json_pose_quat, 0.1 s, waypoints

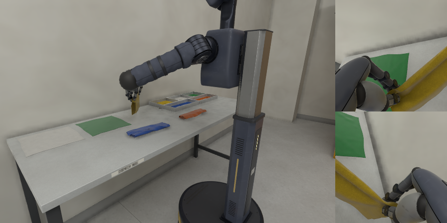R 674 113 941, 2 3 -100, 63 78 3, 0, tips 15 36 125, 23 49 125, 8 50 126, -10 43 56, -22 42 51. L 539 258 940, 3 2 -100, -82 -57 -4, 0, tips 14 -36 125, 24 -51 126, 9 -51 127, -10 -43 56, -22 -41 51. Base. Camera -443 955 1211, 66 -69 -29, -72 -69 0
{"right": {"position": [0.674, 0.113, 0.941], "rotation": [0.005, 0.335, 0.942, 0.015], "gripper": 0.000, "thumb": [0.015, 0.036, 0.125], "index": [0.023, 0.049, 0.125], "middle": [0.008, 0.050, 0.126], "ring": [-0.010, 0.043, 0.056], "little": [-0.022, 0.042, 0.051]}, "left": {"position": [0.539, 0.258, 0.940], "rotation": [0.016, -0.887, 0.462, -0.010], "gripper": 0.000, "thumb": [0.014, -0.036, 0.125], "index": [0.024, -0.051, 0.126], "middle": [0.009, -0.051, 0.127], "ring": [-0.010, -0.043, 0.056], "little": [-0.022, -0.041, 0.051]}, "base": [0.000, 0.000, 0.000]}

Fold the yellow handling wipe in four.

{"right": {"position": [0.677, 0.117, 0.942], "rotation": [0.009, 0.320, 0.947, 0.017], "thumb": [0.017, 0.056, 0.118], "index": [0.021, 0.040, 0.121], "middle": [0.006, 0.039, 0.120], "ring": [-0.011, 0.043, 0.056], "little": [-0.021, 0.041, 0.052]}, "left": {"position": [0.536, 0.258, 0.940], "rotation": [0.016, -0.894, 0.448, -0.009], "thumb": [0.017, -0.058, 0.118], "index": [0.022, -0.041, 0.122], "middle": [0.005, -0.039, 0.121], "ring": [-0.011, -0.043, 0.056], "little": [-0.021, -0.041, 0.052]}}
